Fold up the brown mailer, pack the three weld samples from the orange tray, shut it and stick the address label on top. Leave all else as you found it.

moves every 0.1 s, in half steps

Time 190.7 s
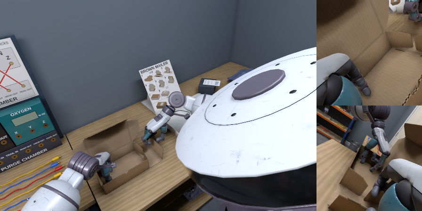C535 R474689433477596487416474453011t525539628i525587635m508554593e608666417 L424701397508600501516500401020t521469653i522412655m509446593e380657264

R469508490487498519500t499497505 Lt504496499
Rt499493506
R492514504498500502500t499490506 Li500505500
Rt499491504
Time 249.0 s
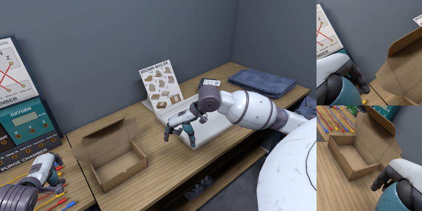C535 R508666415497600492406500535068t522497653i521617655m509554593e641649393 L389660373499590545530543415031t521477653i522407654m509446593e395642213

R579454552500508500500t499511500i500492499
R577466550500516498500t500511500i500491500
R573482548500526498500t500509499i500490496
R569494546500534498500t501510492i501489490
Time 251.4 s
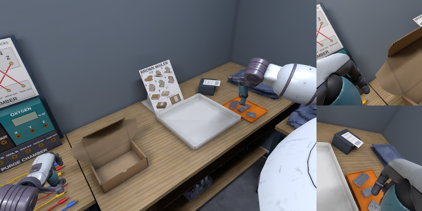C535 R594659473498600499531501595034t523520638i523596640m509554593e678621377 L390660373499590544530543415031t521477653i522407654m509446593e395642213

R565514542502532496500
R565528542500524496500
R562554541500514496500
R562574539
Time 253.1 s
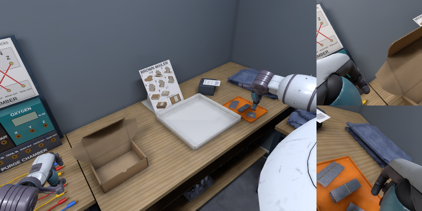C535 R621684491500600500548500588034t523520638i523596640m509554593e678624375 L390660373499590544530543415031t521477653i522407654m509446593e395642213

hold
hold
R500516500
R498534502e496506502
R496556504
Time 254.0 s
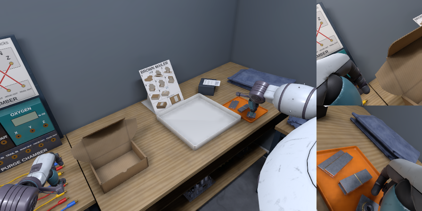C535 R620700492500600499548501588034t523520638i523596640m509554593e676630376 L390660373499590544530543415031t521477653i522407654m509446593e395642213

R502524500
R500516500
R500514498
hold
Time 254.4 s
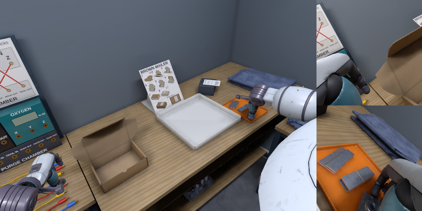C535 R620702493500600500548500588034t523520638i523596640m509554593e676631376 L390660372499590545530543415031t521477653i522407654m509446593e395642213

Rt500500501
hold
Ri500499501
Rt501502497i501497497
Rt501505495i501494495
R500514500
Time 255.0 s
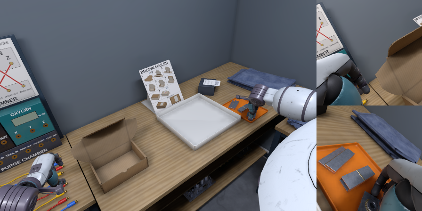C535 R620703492500600500548500588030t524523636i524593637m509554593e676632376 L390660372499590544530543415031t521477653i522407654m509446593e395642213

Rt501504498i501496499
Rt501502499i500502500
Rt500499503i500498500
Rt500500503i500496499m500500497
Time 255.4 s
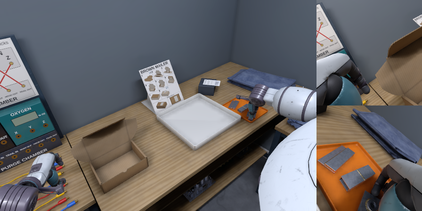C535 R621703493500600500548501588026t524526634i525591635m509554593e675632376 L390660373499590545530543415031t521477653i522407654m509446593e395642213

Rt500500502m500500496
Rt501503497i501494499
Rm500500497
Rt501504497m500500497
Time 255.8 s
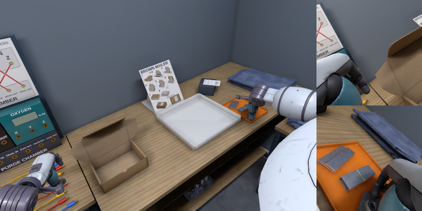C535 R621704493500600500548501588025t523526634i525589635m509554588e675632376 L390660373499590544530543415031t521477653i522407654m509446593e395642213

hold
Rt501503499
hold
Rt501504499m500500499
Rt501505499i501494499m500501498
hold
Rt501506498i501493498m500501497
hold
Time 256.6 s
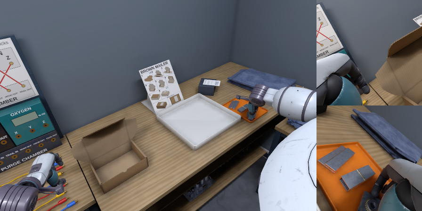C535 R621703493500600500548500588025t523527634i525589635m509555583e676632376 L390660373499590544530543415031t521477653i522407654m509446593e395642213

Rt502507498i501492498m500500497
R498502498
R498498498i501491497m500500498
R496488498
R498476500
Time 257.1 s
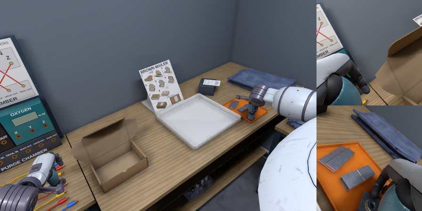C535 R620703492500600500548500588025t525526634i525588635m509555580e676631376 L390660373499590544530543415031t521477653i522407654m509446593e395642213

R500462500t500507498i501492498m500501498
R500450500t500504498i501495499
R500432500t499503498i500496499m500500499
R500420502t500504498i501495498
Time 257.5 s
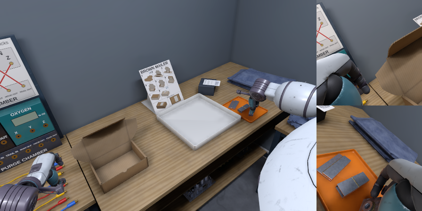C535 R620693492500600500548500588025t525527634i525588636m509556579e677628376 L390660373499590544530543415031t521477653i522407654m509446593e395642213

R500420500t499505499i501494498
R500430500t499505498i501493497
R500446500t499506498i501492497
R500464500t500507498i501491497
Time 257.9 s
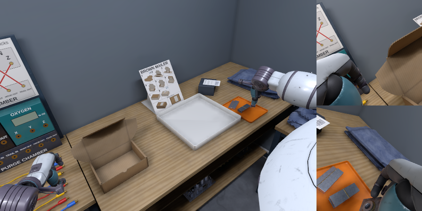C535 R620678492500600500548500588025t524527634i525588636m509556579e678624376 L390660373499590544530543415031t521477653i522407654m509446593e395642213

R498482500
Re500492502
R500500500t500508497
hold
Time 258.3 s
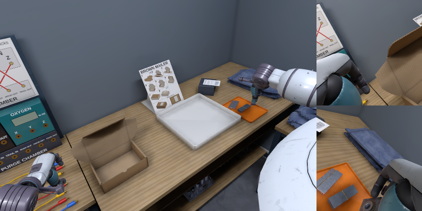C535 R620676492500600500548500588025t524527634i525588636m509556579e678623376 L390660373499590544530543415031t521477653i522407654m509446593e395642213

R496500498
R477500489500494500500
R453498479500488500500
R428498466500484500500
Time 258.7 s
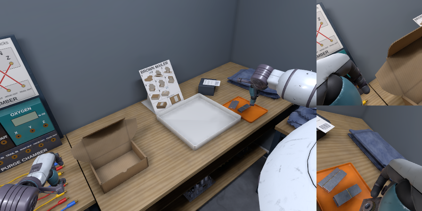C535 R616676490500600500544500590025t524527634i525588636m509556579e678623376 L390660373499590544530543415031t521477653i522407654m509446593e395642213

R407498457500480500500
R399498454500476500500
R399498454500476500500
R399498454498476502500
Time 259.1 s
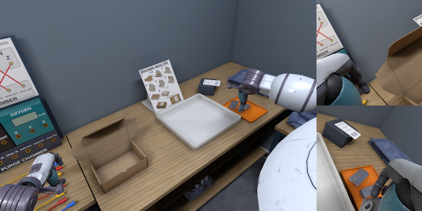C535 R596676480501600501530499596025t524527634i525588636m509556579e675627378 L390660373499590544530543415031t521477653i522407654m509446593e395642213

R399500454498476502500e477522515
R401498454498476500500e475520517
R399498454500476500500
R399498454498476502500
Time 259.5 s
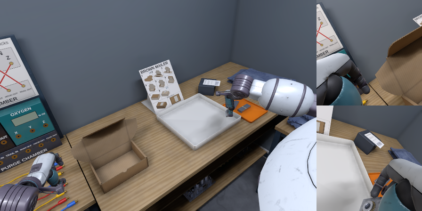C535 R578675472501600500515499599025t524527634i525588636m509556579e669632381 L390660373499590544530543415031t521477653i522407654m509446593e395642213

R399498454498476502500
R399498454498476500500
R399500454500476500500
R399498454500476502500
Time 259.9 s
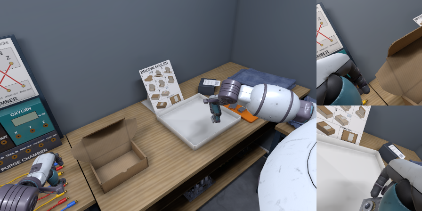C535 R554675460500600500495500600025t524527634i525588636m509556579e659640386 L390660373499590544530543415031t521477653i522407654m509446593e395642213

R399500452498476502500e447528523
R399498452498476500500e443526525
R399496454500476500500e439528526
R399500454500476500500e435532524
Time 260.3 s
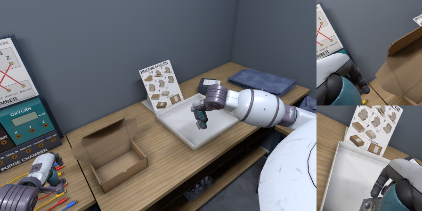C535 R533675450500600500477500597025t524527634i525588636m509556579e647647391 L390660373499590544530542415031t521477653i522407654m509446593e395642213

R399498454500476502500e433528522
R399496454500476502500e431526520
R399498452498476502500e427524518
R399498454498476500500e425522516
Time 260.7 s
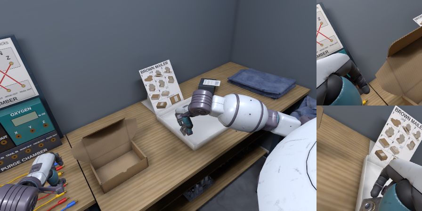C535 R512675440500600500461500592025t524527634i525588636m509556579e632652395 L390660373499590544530543415031t521477653i522407654m509446593e395642213

R399500454500476500500e423520516
R399500454500476502500e423518514
R401500452500476502500e423516512
R401494454500476502500e420512511
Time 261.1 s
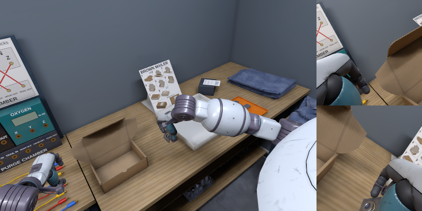C535 R493675431500600500447500585025t524527634i525588636m509556579e615656398 L390660373499590544530542415031t521477653i522407654m509446593e395642213

R401498452500476500500e418510507
R399498454500476502500e416508505
R399498454500476502500e416506503
R401500454500476500500e416506501
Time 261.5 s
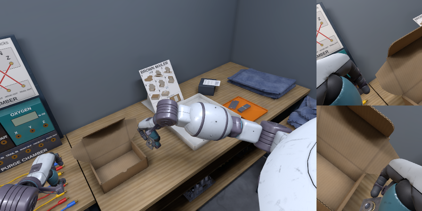C535 R470675419500600500431500573025t524527634i525588636m509556579e598658399 L390660373499590544530542415031t521477653i522407654m509446593e395642213

R399496452500478502500e414502499
R401500450500484502500e412504495
R403504447500492502500e409504489
R403506447500496502500e407504483
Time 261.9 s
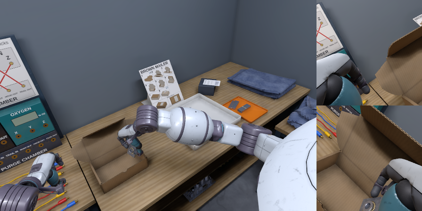C535 R449675409500600500423500564025t524527634i525588636m509556579e578658398 L390660373499590544530543415031t521477653i522407654m509446593e395642213

R403502447500496502500e407500481
R405504445e407500477
R407510449500498502500t499507498i502490496e412498475
R416532471
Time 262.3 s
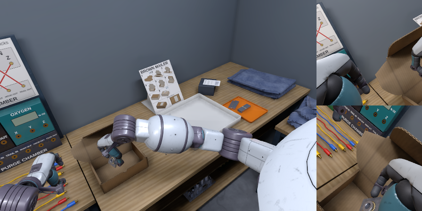C535 R429676397500600499422501562025t524527634i525588636m509556579e559658393 L390660373499590544530543415031t521477653i522407654m509446593e395642213

R433558492502498502500
R460574506
R483574511
R499564510500500502500
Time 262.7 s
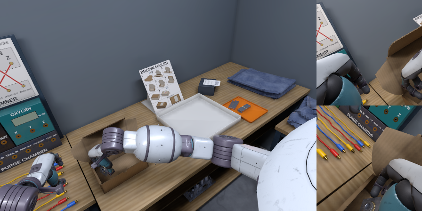C535 R418689397500600500421500562025t524526634i525588635m509556579e552662388 L389660373499590544530543415031t521477653i522407654m509446593e395642213

R504554504
R504538502
R502528500
R500524500e504504500
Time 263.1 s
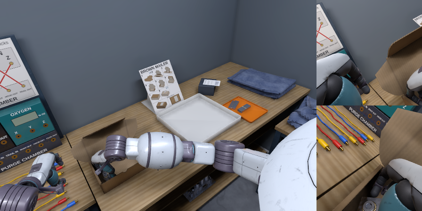C535 R419698397500600500421500561025t523526634i525588635m509556579e554667386 L390660373499590544530543415031t521477653i522407654m509446593e395642213

R500522502
R502518502
R502512500
hold
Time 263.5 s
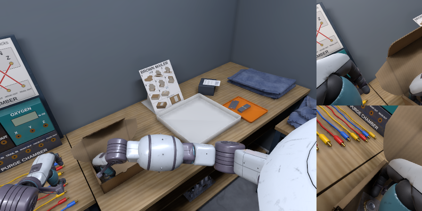C535 R419702398499600500421500562025t523526634i525588635m509556579e554667386 L390660373499590544530543415031t521477653i522407654m509446593e395642213

hold
hold
R500502500500500498500t501506498i501493498
Rt500502499i500498499
Rt500499500i500501500
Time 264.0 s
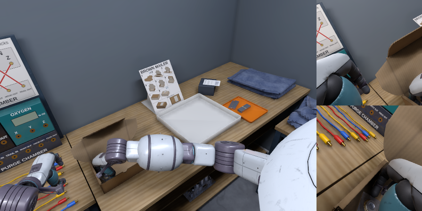C535 R419702398500600500421500562025t524526634i526588635m509556579e554667386 L390660373499590544530543415031t521477653i522407654m509446593e395642213

hold
R500498500t500498500i500501500
R500494500t500498500i500502500
R500484500t500497501i500504500
R500470500t500497502i499505502m500499506
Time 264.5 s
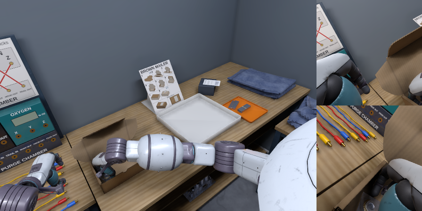C535 R419701397500600500421500562029t523524634i525591635m509556579e554667386 L390660373499590544530543415031t521477653i522407654m509446593e395642213

R502438498t500498501i499503502m500498509
R508410494m500498509
R521396489m500500507e501460526
R539406490m500501505e518462529
